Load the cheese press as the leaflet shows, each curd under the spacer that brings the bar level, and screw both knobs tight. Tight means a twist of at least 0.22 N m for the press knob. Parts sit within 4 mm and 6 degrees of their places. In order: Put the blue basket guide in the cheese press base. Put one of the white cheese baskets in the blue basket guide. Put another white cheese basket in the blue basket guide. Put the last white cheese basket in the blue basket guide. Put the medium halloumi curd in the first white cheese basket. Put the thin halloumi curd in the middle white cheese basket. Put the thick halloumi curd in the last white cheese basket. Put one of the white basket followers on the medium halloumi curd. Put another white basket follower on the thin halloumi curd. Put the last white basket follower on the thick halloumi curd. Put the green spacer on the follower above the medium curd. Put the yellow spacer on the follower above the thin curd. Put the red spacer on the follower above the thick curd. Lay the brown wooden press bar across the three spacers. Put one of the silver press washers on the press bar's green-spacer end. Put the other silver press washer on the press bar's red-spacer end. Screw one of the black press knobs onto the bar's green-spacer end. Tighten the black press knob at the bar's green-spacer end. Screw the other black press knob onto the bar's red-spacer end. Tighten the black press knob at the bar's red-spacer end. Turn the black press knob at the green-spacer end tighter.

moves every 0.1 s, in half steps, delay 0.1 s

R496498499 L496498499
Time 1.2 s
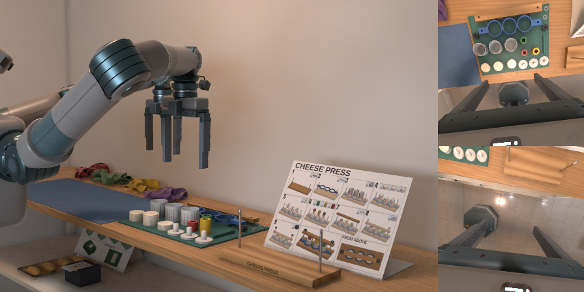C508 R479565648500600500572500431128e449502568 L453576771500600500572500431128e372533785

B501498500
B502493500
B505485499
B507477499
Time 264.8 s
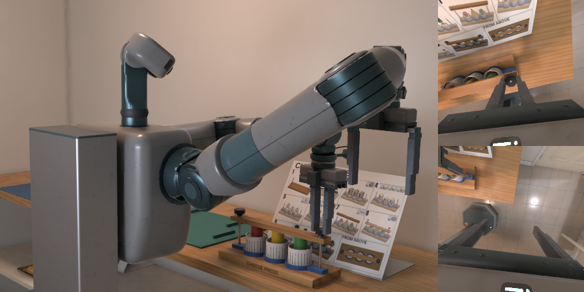C508 R589565578500600500570500429128e556507500 L570611654500600499561500420031e506551709

L498500498500530500500
L498500498500530500500
L498500498500530500500
L498500498500532500500
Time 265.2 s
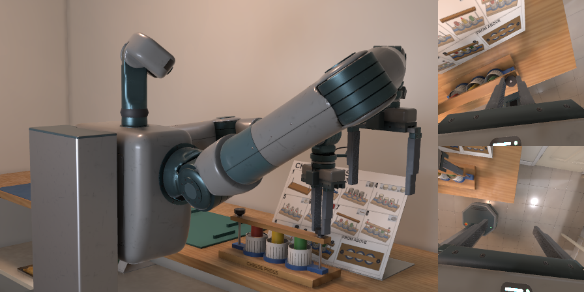C508 R589565578500600500570500429128e556507500 L570611654500600499547500412031e506551709

L498500498500532500500
L498500498500532500500
L498500498500530500500
L498500498500530500500
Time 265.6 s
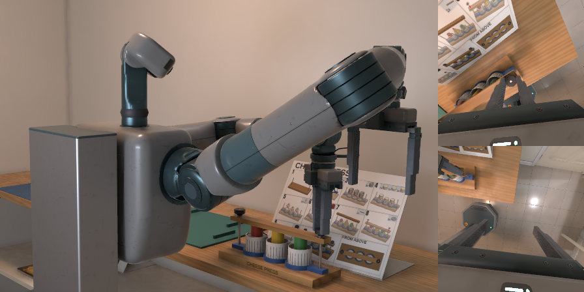C508 R589565578500600500570500429128e556507500 L570611654500600500531500405031e506552709

L498500498500530500500
L498500498500530500500
L498500498500532500500
L498500498500532500500
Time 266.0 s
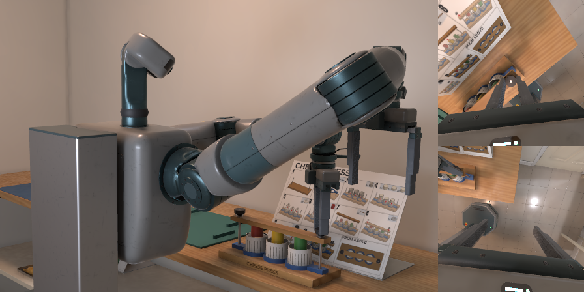C508 R589565578500600500570500429128e556507500 L570611654500600500516500401031e506552709

L498498500500496500500
hold
L498498500500484500500
hold
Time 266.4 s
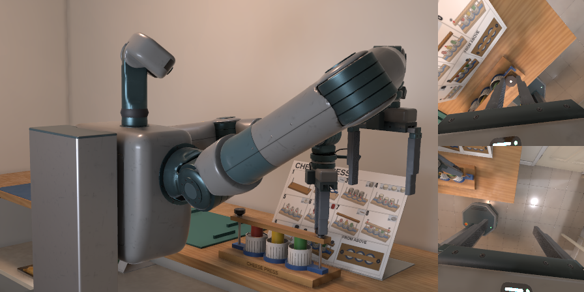C508 R589565578500600500570500429128e556507500 L570611654500600500510500400031e506552709

hold
L498498500500506500500
L498498500500516500500
L498498500500524500500
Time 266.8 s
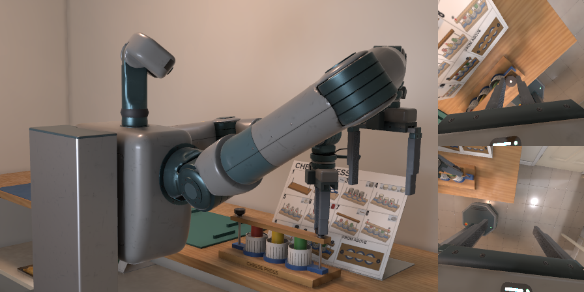C508 R589565578500600500570500429128e556507500 L570611654500600500511500401031e506552709

L498498500500526500500
L498498500500520500500
hold
hold
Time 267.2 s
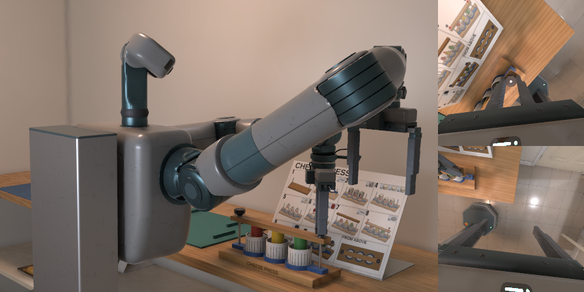C508 R589565578500600500570500429128e556507500 L570611654499600500499500400031e506552709

hold
hold
L498498500500506500500
L498498500500512500500
L498498500500524500500
